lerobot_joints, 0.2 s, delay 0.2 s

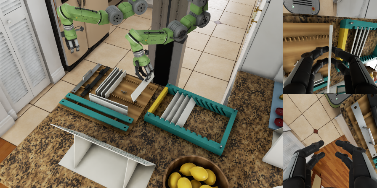R joints 36 -11 77 47 61 -148 -33, 433 -448 135, 0 0 -100, 53 85 0, 29, tips 18 -23 147, 18 23 147, -18 23 147, -18 -22 146. L joints -30 -20 84 43 96 151 48, 451 81 124, 5 36 -93, 3 93 36, 1, tips 18 9 146, 18 -8 147, -18 -9 146, -18 8 147. Torso joints 842. Base. Camera 1399 477 1053, -63 -28 -72, -44 90 3
{"right_j1.pos": 35.5, "right_j2.pos": -11.4, "right_j3.pos": 77.0, "right_j4.pos": 47.4, "right_j5.pos": 60.5, "right_j6.pos": -148.2, "right_j7.pos": -33.2, "right_grip.pos": 23, "right_thumb_x.pos": 18.4, "right_thumb_y.pos": -22.6, "right_thumb_z.pos": 146.7, "right_index_x.pos": 18.4, "right_index_y.pos": 22.8, "right_index_z.pos": 146.5, "right_middle_x.pos": -18.4, "right_middle_y.pos": 22.8, "right_middle_z.pos": 146.5, "right_ring_x.pos": -18.4, "right_ring_y.pos": -22.4, "right_ring_z.pos": 146.2, "left_j1.pos": -30.0, "left_j2.pos": -20.3, "left_j3.pos": 84.0, "left_j4.pos": 43.5, "left_j5.pos": 96.1, "left_j6.pos": 150.6, "left_j7.pos": 48.0, "left_grip.pos": 1, "left_thumb_x.pos": 18.1, "left_thumb_y.pos": 8.9, "left_thumb_z.pos": 146.4, "left_index_x.pos": 18.4, "left_index_y.pos": -8.4, "left_index_z.pos": 146.6, "left_middle_x.pos": -18.4, "left_middle_y.pos": -9.1, "left_middle_z.pos": 146.2, "left_ring_x.pos": -18.4, "left_ring_y.pos": 8.4, "left_ring_z.pos": 146.8, "t1.pos": 841.9, "forward.pos": 0.0, "left.pos": 0.0, "turn_left.pos": 0.0}

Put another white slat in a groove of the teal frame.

{"right_j1.pos": 35.5, "right_j2.pos": -11.3, "right_j3.pos": 76.3, "right_j4.pos": 47.9, "right_j5.pos": 60.1, "right_j6.pos": -147.7, "right_j7.pos": -33.6, "right_grip.pos": 23, "right_thumb_x.pos": 18.4, "right_thumb_y.pos": -22.6, "right_thumb_z.pos": 146.7, "right_index_x.pos": 18.4, "right_index_y.pos": 22.7, "right_index_z.pos": 146.2, "right_middle_x.pos": -18.4, "right_middle_y.pos": 22.7, "right_middle_z.pos": 146.2, "right_ring_x.pos": -18.4, "right_ring_y.pos": -22.7, "right_ring_z.pos": 146.3, "left_j1.pos": -31.3, "left_j2.pos": -25.2, "left_j3.pos": 83.6, "left_j4.pos": 39.7, "left_j5.pos": 82.3, "left_j6.pos": 142.9, "left_j7.pos": 50.0, "left_grip.pos": 0, "left_thumb_x.pos": 18.1, "left_thumb_y.pos": -4.1, "left_thumb_z.pos": 139.9, "left_index_x.pos": 18.4, "left_index_y.pos": 12.5, "left_index_z.pos": 135.5, "left_middle_x.pos": -18.4, "left_middle_y.pos": 10.7, "left_middle_z.pos": 136.2, "left_ring_x.pos": -18.4, "left_ring_y.pos": -11.8, "left_ring_z.pos": 136.5, "t1.pos": 845.1, "forward.pos": 0.0, "left.pos": 0.1, "turn_left.pos": 0.0}
